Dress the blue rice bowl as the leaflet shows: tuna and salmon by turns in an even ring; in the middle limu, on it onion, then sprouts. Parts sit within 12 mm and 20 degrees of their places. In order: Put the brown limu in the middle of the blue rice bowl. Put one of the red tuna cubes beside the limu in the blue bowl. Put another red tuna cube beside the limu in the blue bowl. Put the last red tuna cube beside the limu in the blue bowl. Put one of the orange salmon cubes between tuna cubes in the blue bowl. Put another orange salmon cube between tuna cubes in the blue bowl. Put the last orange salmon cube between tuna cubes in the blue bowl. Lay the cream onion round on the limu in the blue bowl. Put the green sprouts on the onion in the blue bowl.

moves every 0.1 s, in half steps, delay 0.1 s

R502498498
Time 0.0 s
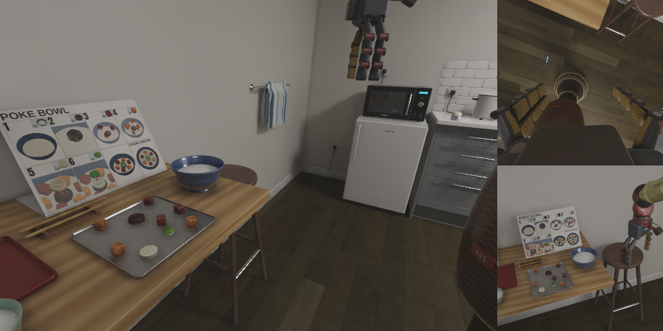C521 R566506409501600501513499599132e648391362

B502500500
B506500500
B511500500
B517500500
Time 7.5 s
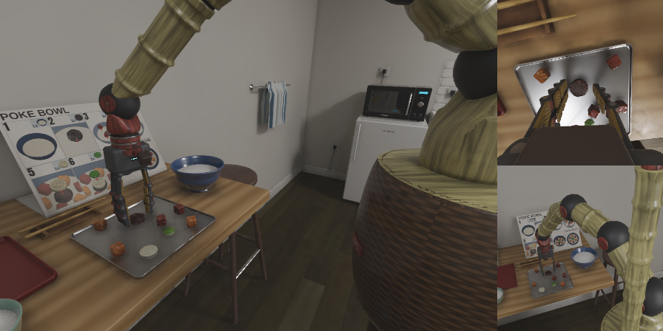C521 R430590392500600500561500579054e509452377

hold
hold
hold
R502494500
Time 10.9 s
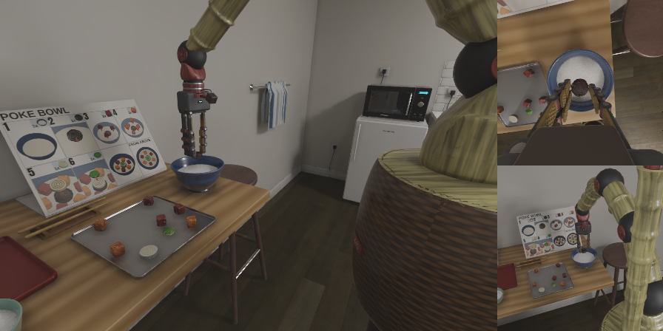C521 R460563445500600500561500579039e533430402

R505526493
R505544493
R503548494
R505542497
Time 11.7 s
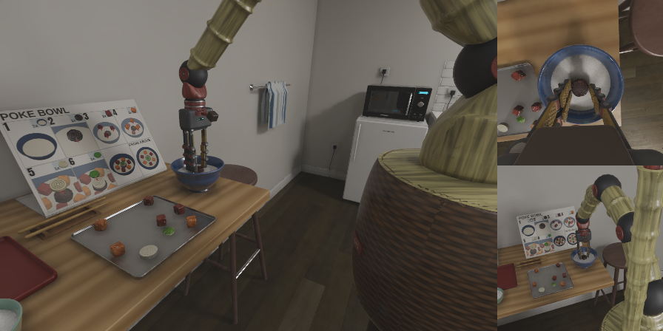C521 R460576444500600500561500579039e529437404

hold
hold
hold
hold
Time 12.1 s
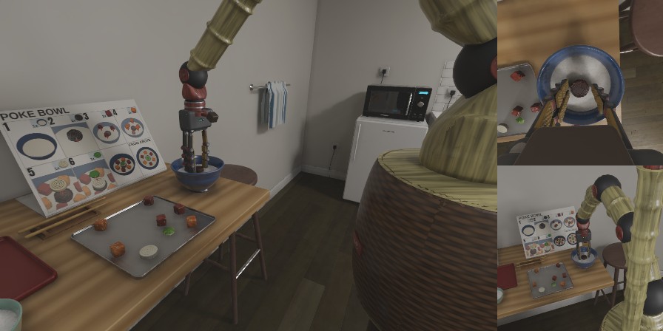C521 R460576444500600500561500579050e529437404

hold
R503480496
R501462496
R499450492
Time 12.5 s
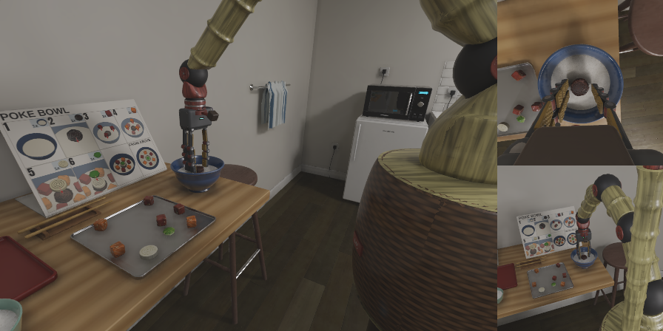C521 R460574444500600500561500579050e530437404

R499454480
R492464454500506500500
R484474428500512500487
R478486403500520498500
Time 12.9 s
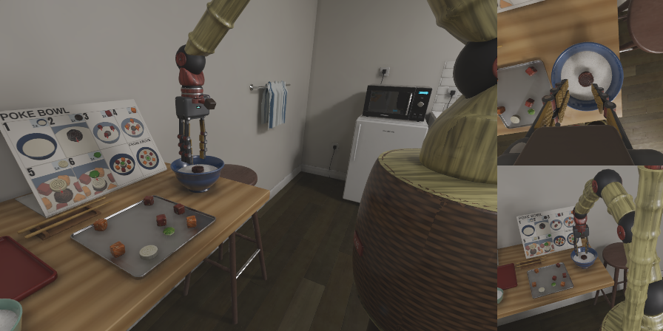C521 R459566438500600500564500577050e532431400

R474492392500524498500
R475500388500526500500
R477504388498528502500
R478512391498528502500
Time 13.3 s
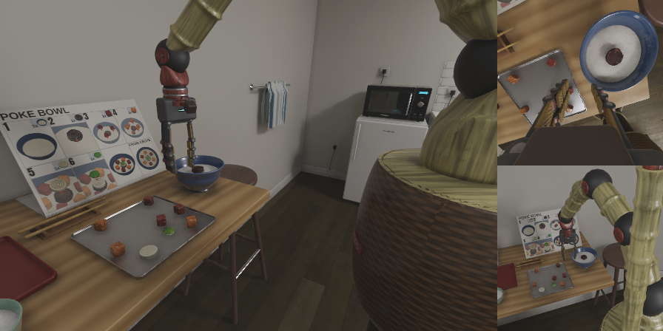C521 R453565415500600501577499564046e530428388

R478522395498528500500
R480536405498528500500
R483544420498526500500
R490542450498520502500
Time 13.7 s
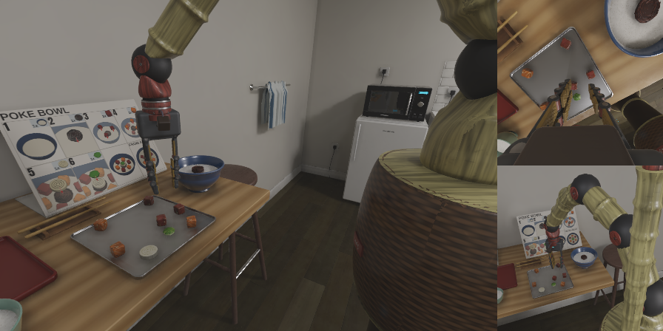C521 R448572394501600501588499547037e525430378

R496534477500516502500
R501516496
hold
hold
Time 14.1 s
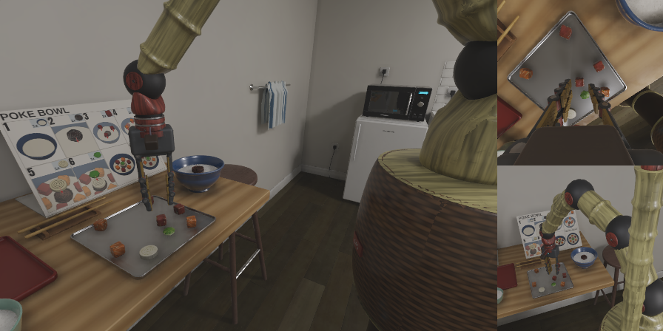C521 R447578389500600501592499538037e521435374

R504498501
hold
hold
hold
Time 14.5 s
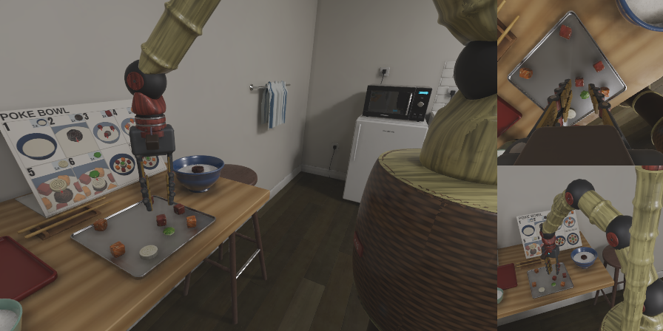C521 R447578388500600501592500539037e521435374

hold
hold
R504496503
R503496505
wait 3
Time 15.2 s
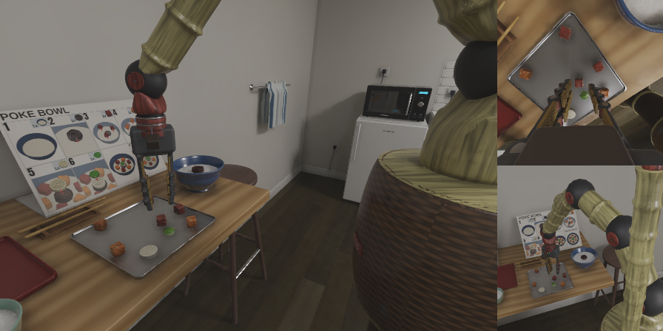C521 R447578389500600501592500539037e521435375

R502510500
R500524502500498500500
R500536502498496500500
R500538502
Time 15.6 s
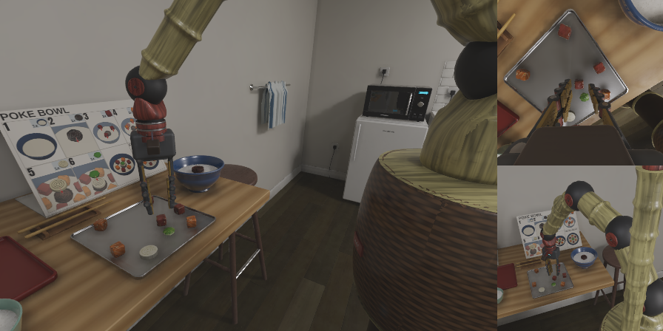C521 R447582389501600500592499540037e520437375

R502532500500498502500
R504520501
R504508501
hold
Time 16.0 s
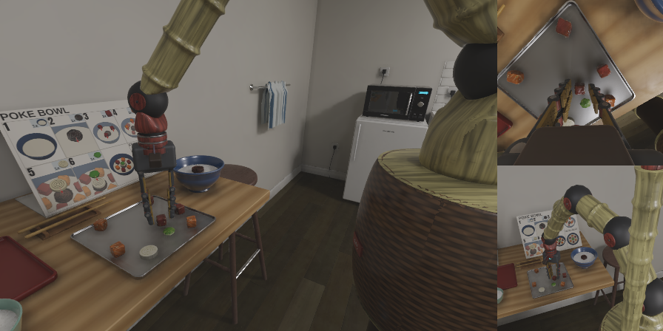C521 R447589389500600500591500541037e517441376

hold
hold
hold
R502496500500500500482
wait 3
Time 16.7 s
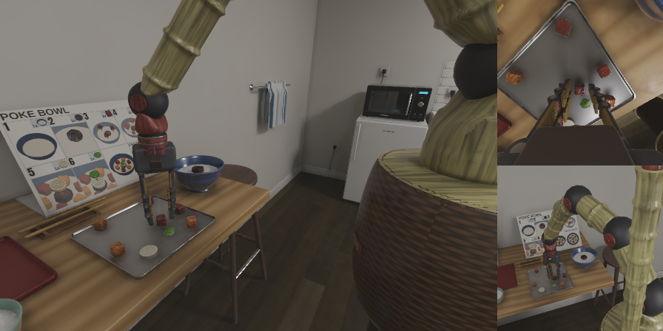C521 R447589389500600500591500541036e517442376

hold
hold
hold
hold
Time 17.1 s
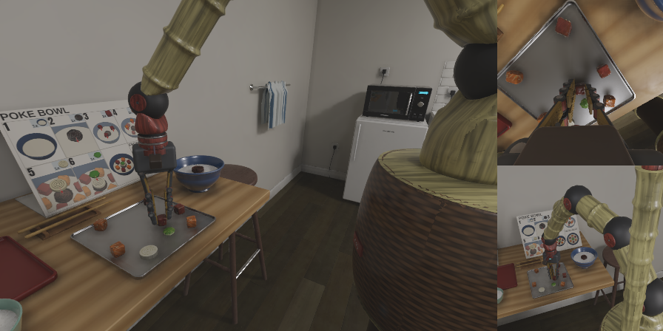C521 R446589389500600500591500541021e517442376

R502494500
R502482500
R502464502
R504442513500502500500
R508424526500506500500
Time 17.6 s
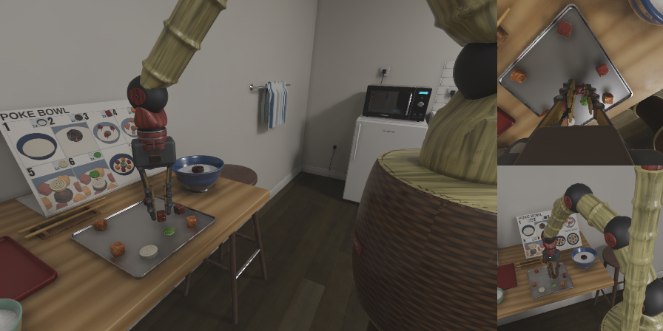C521 R446584389500600500591500541021e518439375

R512422549500508500500
R516428570500510500500
R517442588500512500500
R518454596500512498500
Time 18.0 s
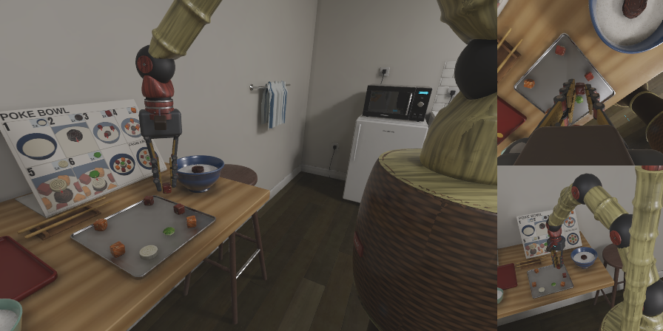C521 R449569401499600500594501535021e525430379

R519466601500510498500
R519472603500510500500
R521478603500512500500
R521484603500512500500
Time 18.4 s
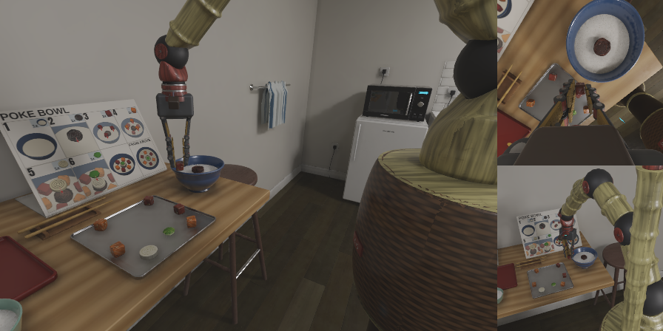C521 R453562423500600500596500527021e530428389

R523490603502512500500
R521496601502510500500
R518500593502510498500
R517506580502512498500
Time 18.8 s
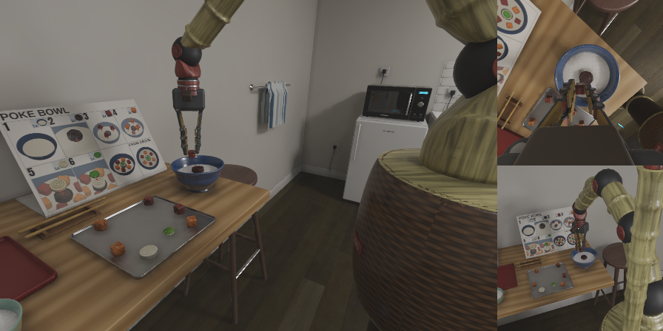C521 R457561445500600499598500519021e532431400

R514512557502510500500
R510514534502506500500
R505506515
hold
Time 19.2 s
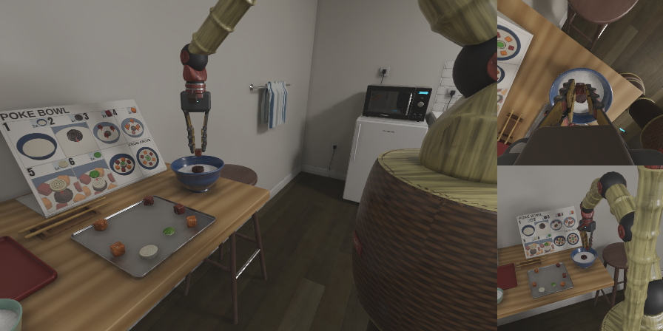C521 R459564456500600500599500512021e532435408

hold
hold
hold
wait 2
R501496494
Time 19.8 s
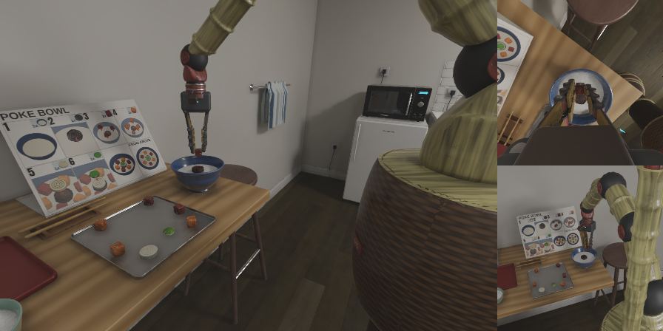C521 R459564457500600500599500512021e532435408

hold
R501496494
hold
hold
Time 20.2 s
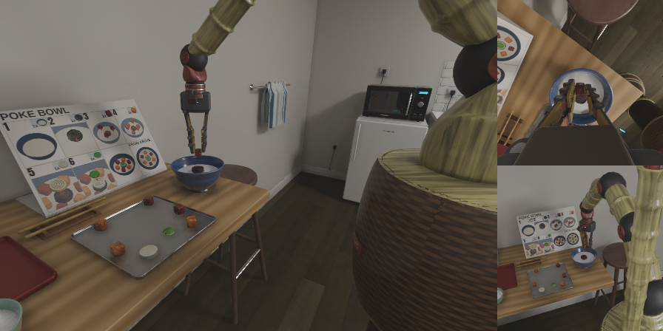C521 R459564456500600500599500512021e532435408

hold
R502508498
R504520499
R504532499
R502534498
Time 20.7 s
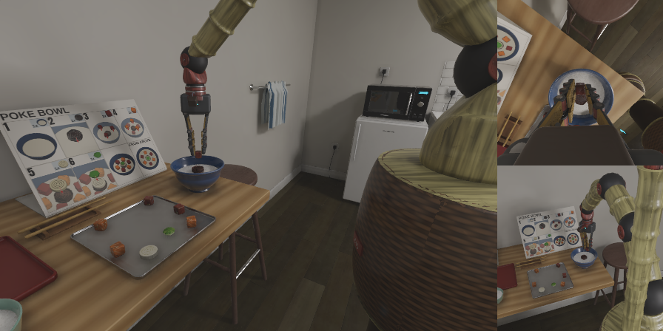C521 R459567456500600500599500512021e531437408

R502530498
R502520498500500502507
R502508498
hold
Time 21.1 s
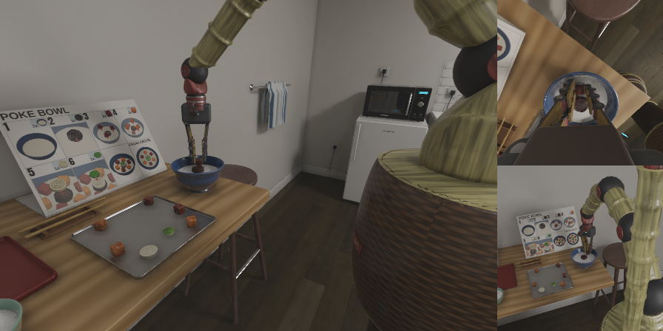C521 R459574456500600500599500512021e530441410

R503498496
hold
hold
hold
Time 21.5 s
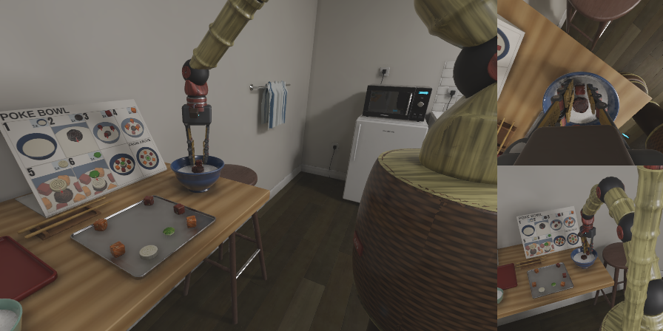C521 R459575456500600500599500512028e530441410

hold
R502480498
R501466496
R495456491500502500500
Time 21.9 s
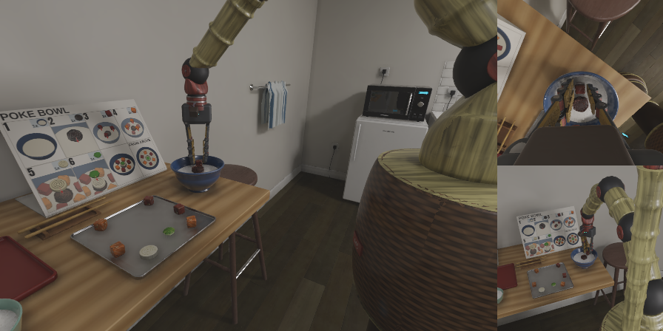C521 R459573456500600500599501512028e530440409

R491460480500504498508
R475466459500506500500
R458476438500506500500
R447484422500506500500
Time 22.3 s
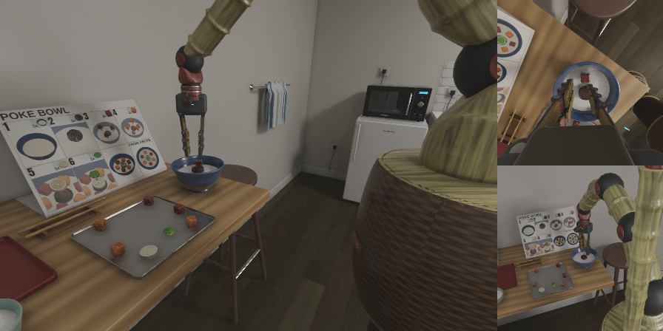C521 R455565450500600500600500509028e530436406

R442490413500506500500
R442498411500506500500
R442504413500506500500
R442514415498506500500
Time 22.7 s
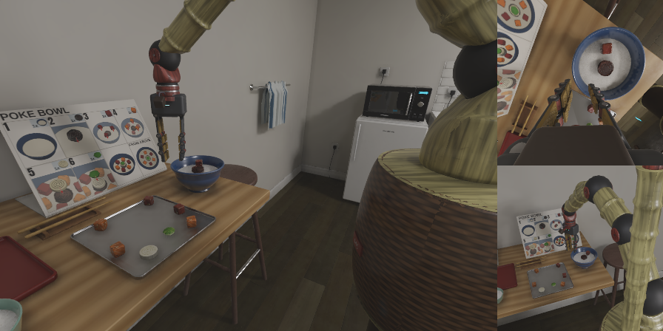C521 R442565433500600501600500505036e524437397

R445526419498508502500
R455542431500508502500
R466550447500506502500
R481546468500504502500
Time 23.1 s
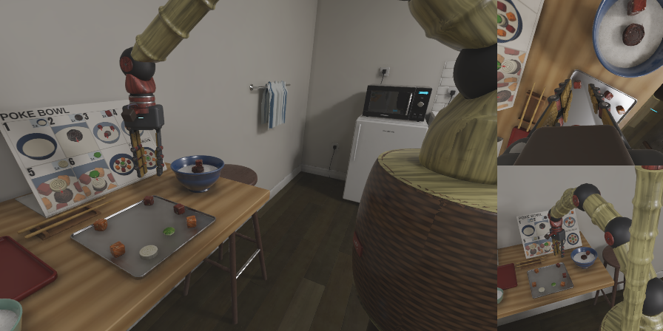C521 R431572417501600500600499499036e516444389

R494534489500504502500
R500518498
hold
hold
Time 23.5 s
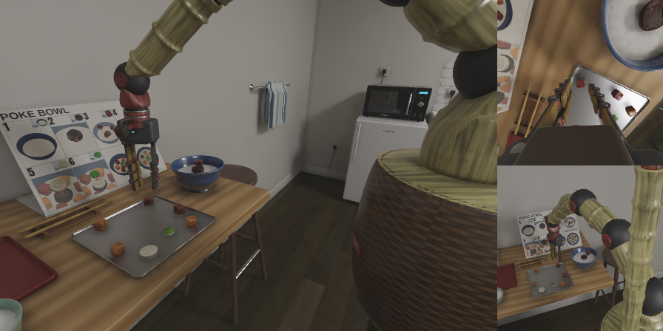C521 R429579414500600500600500497036e513450388

hold
hold
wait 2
R504496501
hold
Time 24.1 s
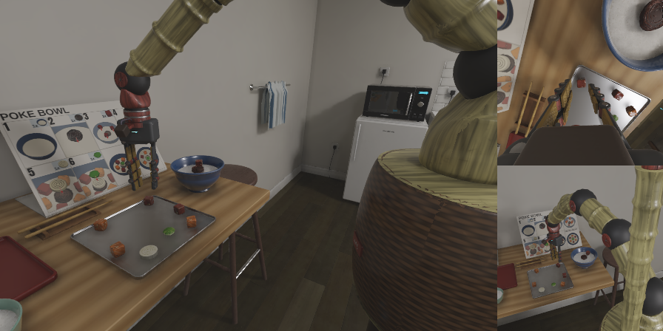C521 R429579414500600500600500497036e513450388

hold
R502496500
hold
R502498500
R504508499500498500500
R507520497
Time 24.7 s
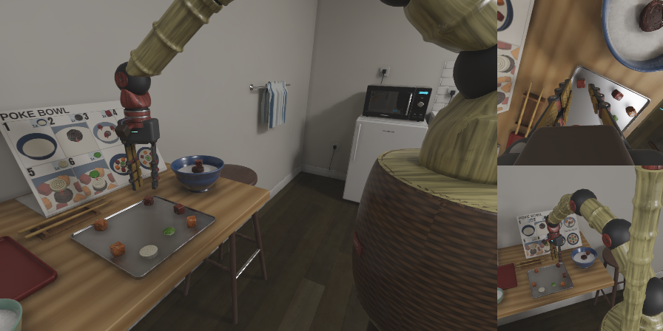C521 R429579414500600500600500497036e513450388

R507532497500496500500
R502536498500496500500
R502532498
R502522500
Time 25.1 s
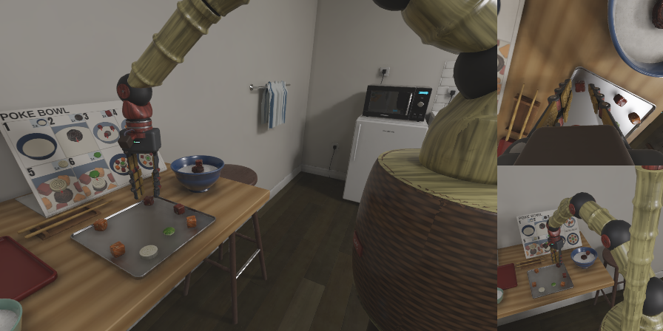C521 R429587414500600500600500500036e511454388

R504508501
hold
hold
R502496498
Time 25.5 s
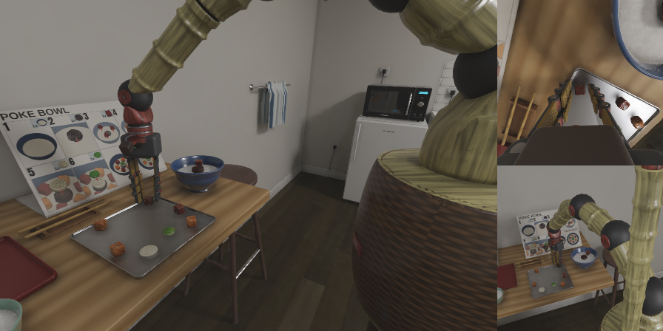C521 R429589414500600500600500500036e510456389

hold
hold
R502496500500500500482
hold
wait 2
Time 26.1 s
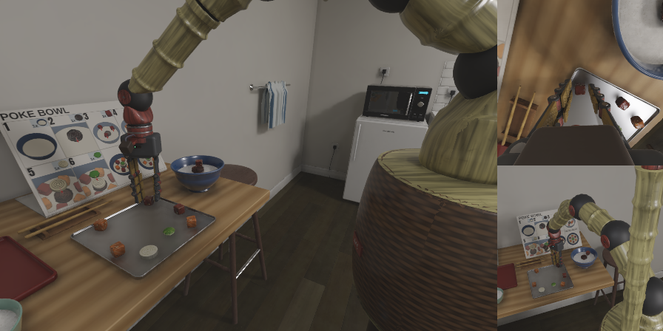C521 R429589414500600500600500500036e510456389

hold
hold
hold
hold
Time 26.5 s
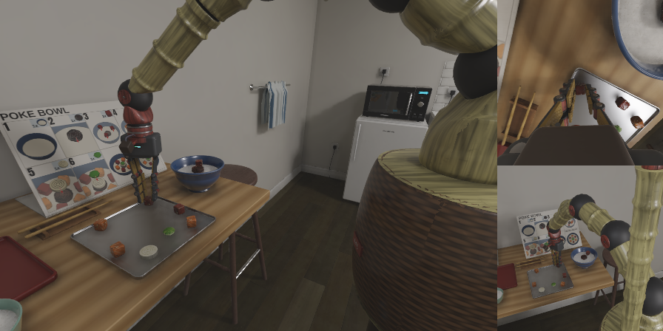C521 R429589414500600500600500500021e510456389

R502488498
R502474498
R504454501500502500500
R510432504500506500500
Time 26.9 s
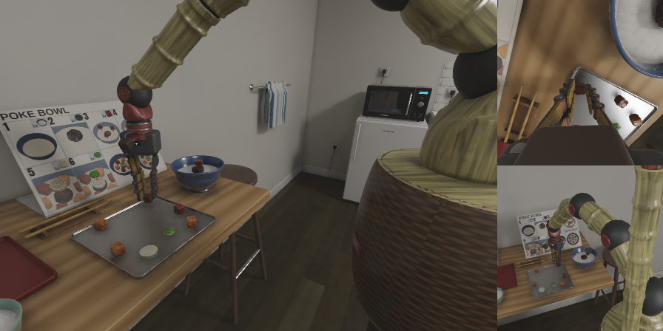C521 R429586414500600500600500500021e511455388

R519416509500510500500
R535410518500514500500
R554418530500516500500
R566430540500518500500
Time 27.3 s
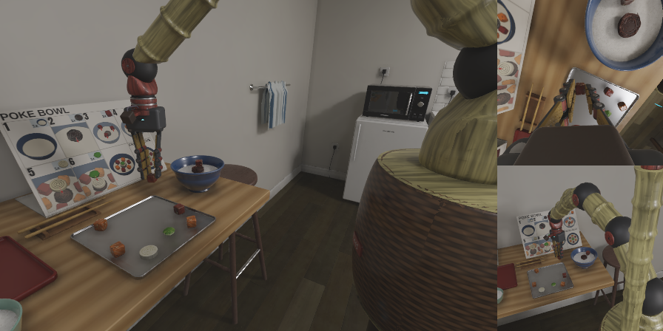C521 R434569417499600500600501491021e517443388

R577448548498518498500
R584466553498518498500
R588482554500518498500
R590494552500518498500
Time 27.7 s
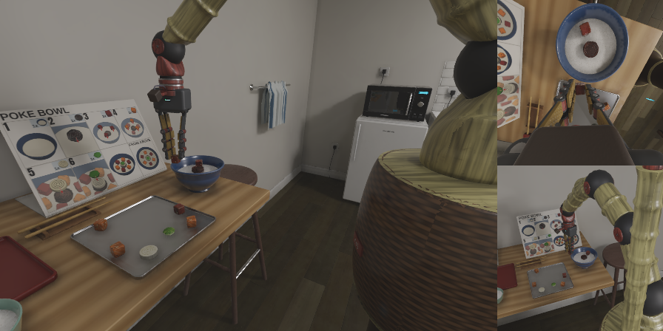C521 R451560427499600500598501478021e529430392

R587504550500518498500
R578510544500518498500
R559518535500516498500
R539520521500512498500
